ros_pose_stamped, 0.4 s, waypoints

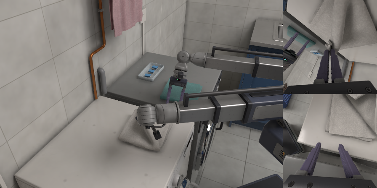R 430 506 915, -36 36 -86, 59 80 8, 49. L 338 677 966, 71 -28 -65, -4 90 -43, 5. Camera -420 965 1633, 78 -27 -56, -34 -94 -1
right_pose: {position: {x: 0.4301, y: 0.5060, z: 0.9149}, orientation: {x: -0.289, y: -0.920, z: -0.119, w: 0.235}}
right_gripper: {position: 0.0490}
left_pose: {position: {x: 0.3375, y: 0.6767, z: 0.9656}, orientation: {x: -0.102, y: 0.901, z: -0.198, w: 0.372}}
left_gripper: {position: 0.0049}

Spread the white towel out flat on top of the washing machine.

right_pose: {position: {x: 0.4181, y: 0.5385, z: 0.9148}, orientation: {x: -0.327, y: -0.907, z: -0.112, w: 0.239}}
left_pose: {position: {x: 0.3362, y: 0.7013, z: 0.9779}, orientation: {x: -0.005, y: 0.893, z: -0.152, w: 0.424}}
left_gripper: {position: 0.0000}
